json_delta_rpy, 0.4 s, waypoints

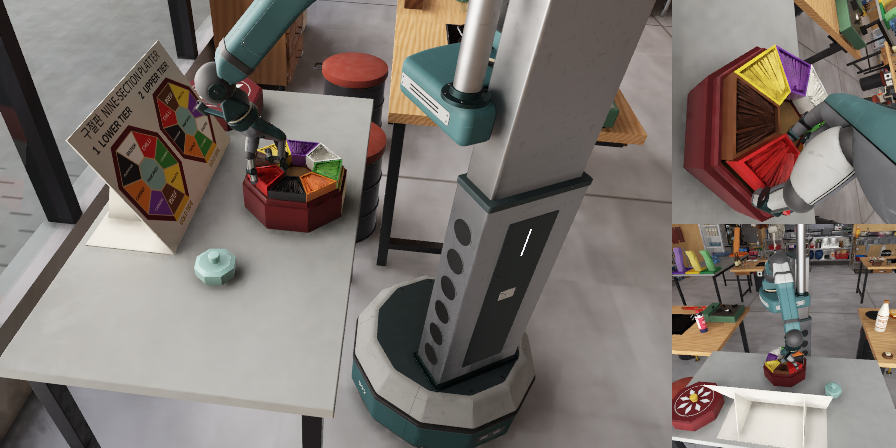R 143 491 104, -29 9 -95, 24 -96 -16, 38, tips 15 10 125, 15 82 126, 6 44 65. Base. Camera -759 750 793, 68 -32 -67, -40 -92 3

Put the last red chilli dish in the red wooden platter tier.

{"arm": {"position": {"x": 0.0, "y": 0.5, "z": -8.5}, "rotation": {"roll": 0.1, "pitch": 0.0, "yaw": 0.0}, "grip": 0.42, "thumb": {"thumb_x": 0.5, "thumb_y": -3.3, "thumb_z": 0.0}, "index": {"index_x": 0.4, "index_y": 3.2, "index_z": 0.1}, "middle": {"middle_x": 0.0, "middle_y": -0.8, "middle_z": -0.2}}, "base": {"forward": 0.3, "left": 0.0, "turn_left": 0.0}}
